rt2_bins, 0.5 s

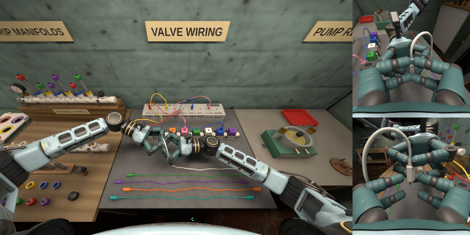R 368 68 124, -4 100 2, 100 5 -2, 22, tips 19 -19 109, 19 19 109, -19 19 109, -19 -19 109. L 366 48 145, -29 -89 -36, -95 31 0, 0, tips 18 9 107, 19 -8 107, -19 -4 109, -19 5 109. Base. Head 0 49. Camera 131 0 590, 66 0 -75, 0 -100 0

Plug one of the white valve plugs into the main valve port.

0 126 132 128 135 128 130 205 128 128 128 128 128 128 128 128 128 128 128 128 128 128 128 128 128 128 255 128 128 128 128 128 128 128 128 128 128 128 128 128 128 128 128 128
